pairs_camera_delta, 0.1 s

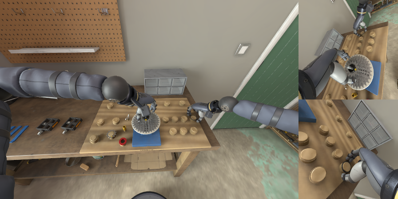R 284 113 638, -1 74 67, -55 -56 62, 50, tips 15 14 124, 24 79 126, 6 79 125, -9 40 66, -22 39 59. L -14 68 464, -2 72 69, -70 49 -53, 69, tips 15 -5 124, 24 -89 125, 6 -89 126, -10 -41 65, -22 -40 59. Base. Camera 543, 0 -75 -66

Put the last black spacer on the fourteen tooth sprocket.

R: position x=+0 y=+0 z=+0 grip=-9 thumb thumb_x=+0 thumb_y=+5 thumb_z=+0 index index_x=+0 index_y=-6 index_z=+0 middle middle_x=+0 middle_y=-5 middle_z=+0 ring ring_x=+0 ring_y=+0 ring_z=+0 little little_x=+0 little_y=+0 little_z=+0 | L: position x=+0 y=-19 z=-17 grip=+1 thumb thumb_x=+0 thumb_y=-1 thumb_z=+0 index index_x=+0 index_y=+0 index_z=+0 middle middle_x=+0 middle_y=+0 middle_z=+0 ring ring_x=+0 ring_y=+1 ring_z=+1 little little_x=+1 little_y=+0 little_z=+1 | base forward=+0 left=+0 turn_left=+0.0
